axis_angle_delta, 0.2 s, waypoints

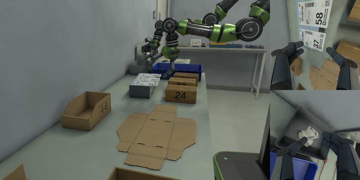R 762 -368 147, 58 -29 -76, 31 -79 53, 40, tips 0 -29 145, 12 28 146, -12 27 147. L 655 155 138, 50 -5 -86, -86 7 -51, 61, tips 0 40 145, 12 -39 147, -12 -39 147. Base. Camera 639 1218 374, 12 -94 -30, -99 -13 -1

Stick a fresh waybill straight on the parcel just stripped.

right position: 0.0 0.0 0.0; gripper: 4.0; thumb: 0.0 0.0 0.0; index: 0.0 0.0 0.0; middle: 0.0 0.0 0.0
left position: 0.3 0.1 -2.8; rotation: 0.67 0.74 -0.03 0.7; gripper: 5.2; thumb: 0.0 -0.4 0.0; index: 0.0 0.4 0.0; middle: 0.0 0.4 0.0
base: 0.0 0.0 0.0
